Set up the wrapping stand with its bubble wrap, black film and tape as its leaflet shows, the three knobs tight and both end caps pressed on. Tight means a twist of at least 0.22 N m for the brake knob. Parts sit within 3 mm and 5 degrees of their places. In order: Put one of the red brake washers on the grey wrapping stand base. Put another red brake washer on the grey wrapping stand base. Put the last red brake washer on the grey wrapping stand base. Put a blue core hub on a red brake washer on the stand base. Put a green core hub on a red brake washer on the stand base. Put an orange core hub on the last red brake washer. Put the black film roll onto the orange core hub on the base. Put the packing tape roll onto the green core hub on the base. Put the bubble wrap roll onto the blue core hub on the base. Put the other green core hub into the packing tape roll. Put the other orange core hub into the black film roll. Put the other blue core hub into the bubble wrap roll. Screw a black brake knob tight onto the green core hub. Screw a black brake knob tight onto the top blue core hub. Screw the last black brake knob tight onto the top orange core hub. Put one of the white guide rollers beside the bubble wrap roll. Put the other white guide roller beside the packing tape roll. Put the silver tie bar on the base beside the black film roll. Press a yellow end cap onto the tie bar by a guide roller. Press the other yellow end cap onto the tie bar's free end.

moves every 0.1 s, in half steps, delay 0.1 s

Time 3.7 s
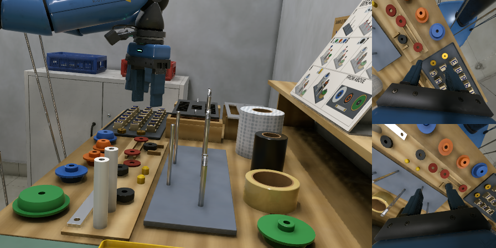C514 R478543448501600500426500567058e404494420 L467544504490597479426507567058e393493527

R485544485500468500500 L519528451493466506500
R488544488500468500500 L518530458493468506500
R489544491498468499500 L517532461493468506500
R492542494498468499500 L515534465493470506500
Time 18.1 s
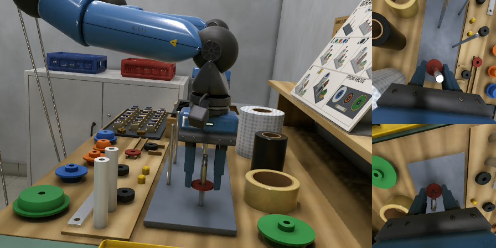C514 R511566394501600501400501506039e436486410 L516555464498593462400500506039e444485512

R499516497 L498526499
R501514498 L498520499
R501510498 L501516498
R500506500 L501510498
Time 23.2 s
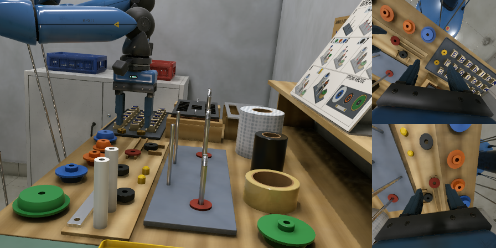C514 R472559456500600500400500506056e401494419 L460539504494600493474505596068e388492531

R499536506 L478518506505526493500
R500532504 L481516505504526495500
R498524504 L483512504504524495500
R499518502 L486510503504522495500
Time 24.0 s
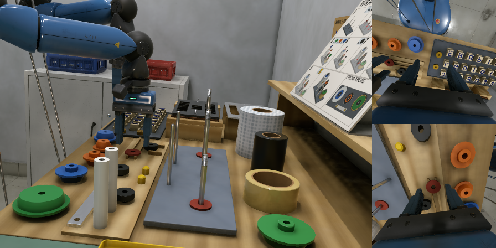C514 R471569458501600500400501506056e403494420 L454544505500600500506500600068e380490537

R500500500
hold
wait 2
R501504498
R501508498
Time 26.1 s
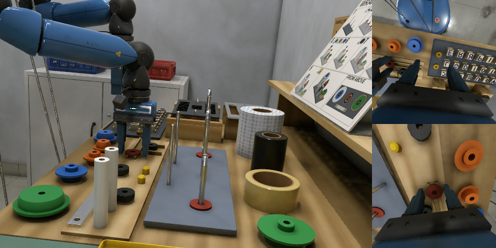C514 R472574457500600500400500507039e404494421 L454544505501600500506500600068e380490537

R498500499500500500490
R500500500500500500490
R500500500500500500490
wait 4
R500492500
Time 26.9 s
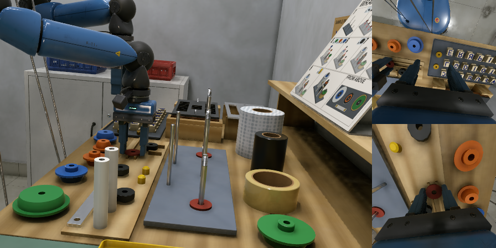C514 R472574457500600500400500507039e404494421 L454544505501600500506500600068e380490537

R501482498
R499472497
R500460496
R501450494
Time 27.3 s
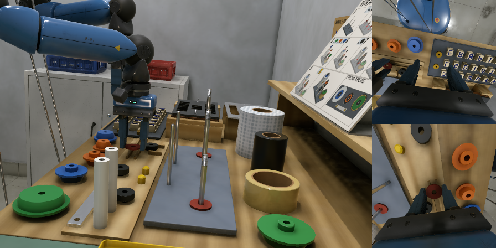C514 R472568456500600500400500507039e403494420 L454544505501600500506500600068e380490537

R503442493
R505434489
R507430488
R508428486
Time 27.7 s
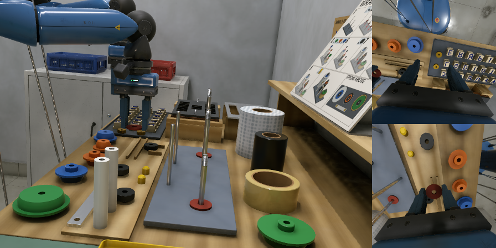C514 R473553454500600500400500507039e401494419 L454544505501600500506500600068e380490537

R510426482
R518428473 L498502495
R528430466 L497506488
R540442458 L495510481
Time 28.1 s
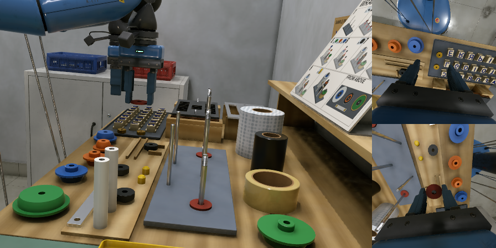C514 R477537448500600500400500507039e404494420 L454545504501600500506500600068e381490537

R549456451 L493514475
R554472451 L491518470499500502500
R558482455498498499500 L491522466
R559494460 L492524464
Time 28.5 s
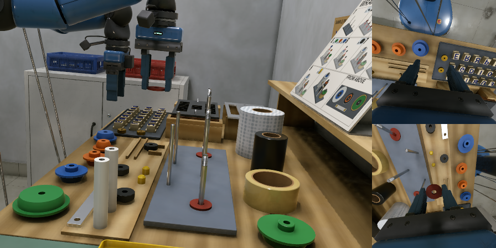C514 R489530438500600500400500506039e414493421 L452549497500600500506500600068e384491539

R557502464 L491526466
R553506468 L490530467
R553508473 L491532470
R551510478 L493532475
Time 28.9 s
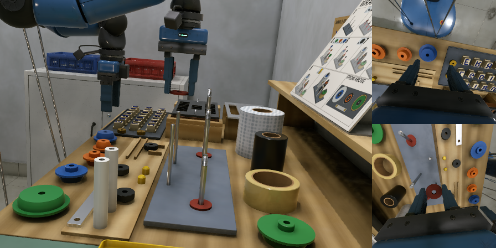C514 R501531431500600500400500506039e424491421 L450556490500600500506500600068e388491540

R546510485 L495530481
R537512490 L496528485
R532512492 L496526489
R527510494500500500500 L498522495
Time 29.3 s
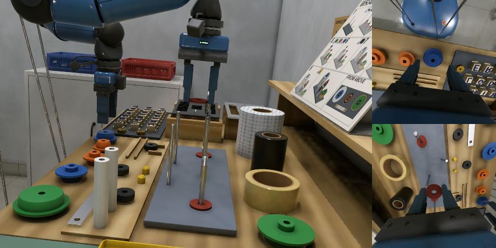C514 R510534428500600500400500506039e432488421 L449563486500600500506500600068e391492540

R523508497 L499518497
R516504498 L498512499
R510502498 L498508499
R505502498
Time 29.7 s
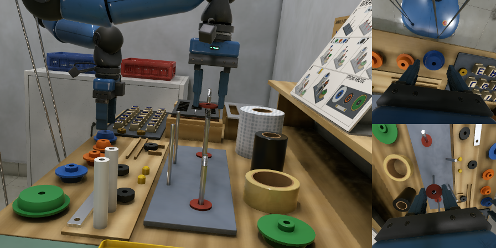C514 R514535427500600500400500506039e435487421 L449566486500600500506500600068e391492539

hold
hold
L500500500
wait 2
R499498502
R498498504 L500502500
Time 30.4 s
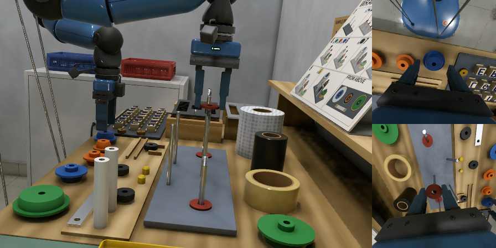C514 R514535427500600500400500506039e435487421 L449566486500600500506500600068e391492539

R497500507 L498506499
L500508500
R498502504 L499508502
L499510502
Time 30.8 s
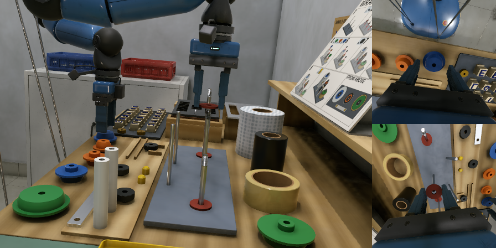C514 R513536428500600500400500506039e435487421 L449568486500600500506500600068e391492539

R499504502 L500510500
R500504500 L501510498
R500506500 L500510500
R500506500 L500510500
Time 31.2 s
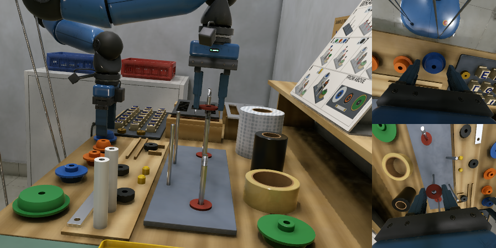C514 R514537428500600500400500506039e435487421 L449570486500600500506500600068e392492539

R500504500 L500510500
R500506500 L498510499
R497508501 L498510499
R497508501 L500506500
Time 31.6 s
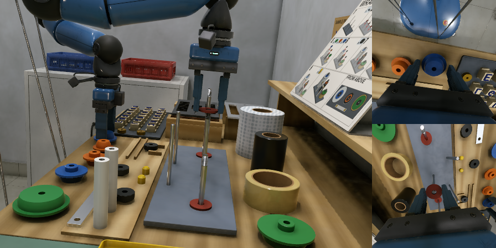C514 R514538428500600499400500506039e435487421 L449572486500600500506500600068e392492538

R497506501 L500502500
R497504501
hold
hold
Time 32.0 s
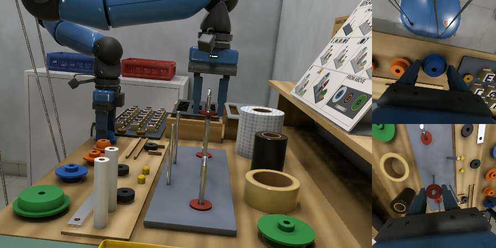C514 R514539428500600500400500506039e434487421 L449573486500600500506500600068e392492538

R497504501 L499500502500500500460
R499512502 L499500502500500500460
R499520502 L498500499500500500460
R499524502 L498500499
R497530501
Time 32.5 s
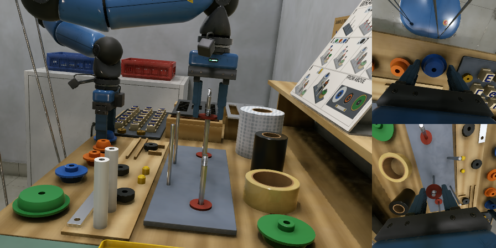C514 R514543428500600499400500506039e434487421 L448573486500600500506500600054e392492538

R497536503 L500500500500500500460
R498536504 L502500501500500500490
R497536503 L500500500500500500490
R497532501 L499500502500500500490
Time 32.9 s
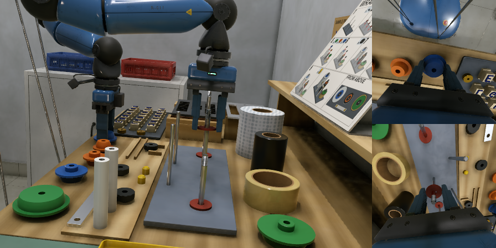C514 R514551428500600499400500506039e434487421 L449573486500600500506500600048e392492538

R497528501
R497522501
R497518501
R497514501
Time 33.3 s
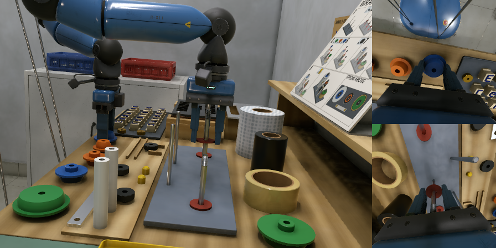C514 R514555428500600499400500506039e435487421 L449573486500600500506500600048e392492538

R497510501
hold
hold
hold
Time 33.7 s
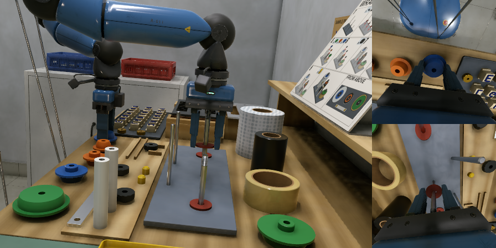C514 R514557428500600499400500506039e435487421 L449573486500600500506500600048e392492538

R497500501500500500517
hold
hold
hold
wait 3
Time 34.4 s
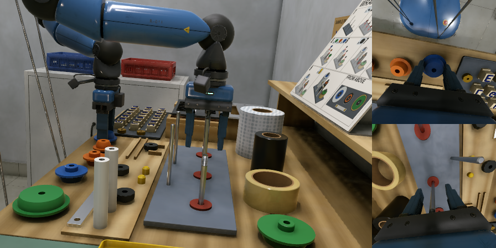C514 R513557429500600500400500506056e435487421 L449573486500600500506500600048e392492538

hold
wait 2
R499490502 L500494500
R499480502 L503486499
R500470500 L503476499
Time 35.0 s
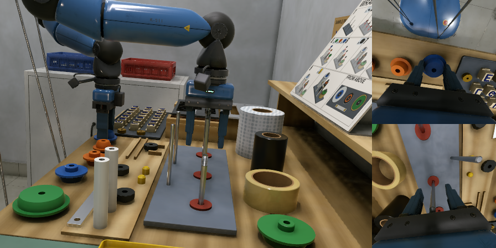C514 R513555429500600500400500506056e434487421 L449571486500600500506500600048e392492538

R501460498 L505466498
R499448497 L507458499
R496438498 L512452498
R493428497500502500500 L515446496
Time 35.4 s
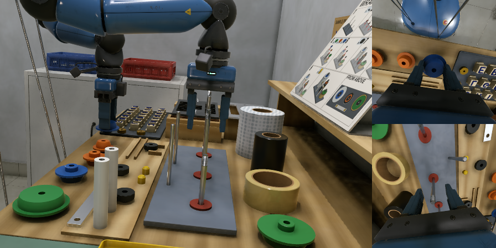C514 R513544428500600500400500506056e434487421 L451562486500600500506500600048e391492538

R489422491499506502500 L520442493
R475430476499512502500 L527438494
R459444463499520502538 L533436495
R439472454499524502500 L541436491
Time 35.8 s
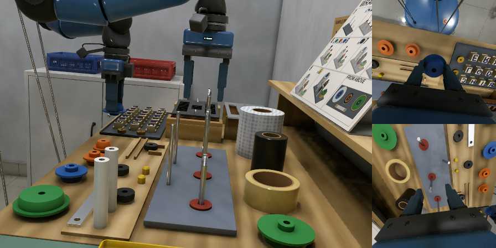C514 R508528424500600499401500515056e430489420 L456549484500600500506500600048e394493535

R424496448499526502500 L544438488
R416510448498528504500 L550444485
R412512451498530504500 L557450483
R412514451498532504500 L564454482
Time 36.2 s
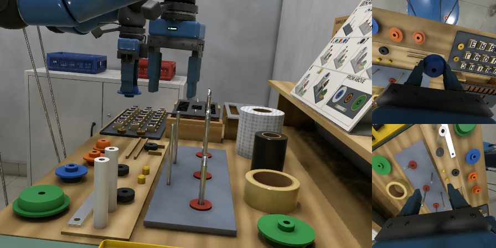C514 R490529413499600499407499536080e414493417 L468536481500600500506500600048e404494527

R413516449498534504500 L567456481
R415518450497534503500 L567458481
R416522453497534503500 L567464481
R419524456499536502500 L566472478
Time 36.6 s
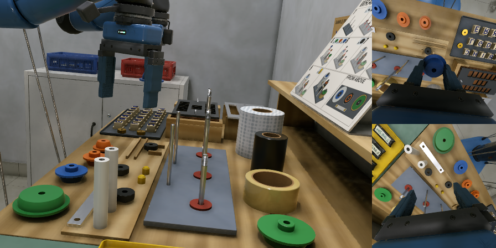C514 R470533402496600498419498559094e397494418 L483527477499600500506500600048e419493518

R423526461499536502500 L565478476
R429532463497536503500 L561480474
R437540464497536503500 L557482474
R449548467497536503500 L554486475
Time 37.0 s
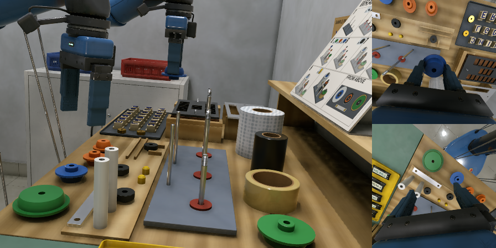C514 R454540393495600499439498580094e385493424 L497523471499600500506500600048e432489510

R460554472497534503500 L552490475
R467556479497534503500 L547494477
R476556485497534501500 L544496480
R483552488499534502500 L540498482
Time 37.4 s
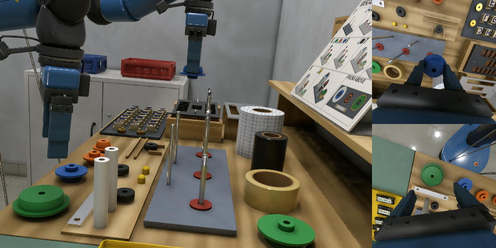C514 R447553388493600499463498593094e382492428 L508521466499600500506500600048e441485505

R488546493499532502500 L536498483
R492540494497530501500 L530504487
R493536497497530501500 L525510493
R496528498497528501500 L516514498
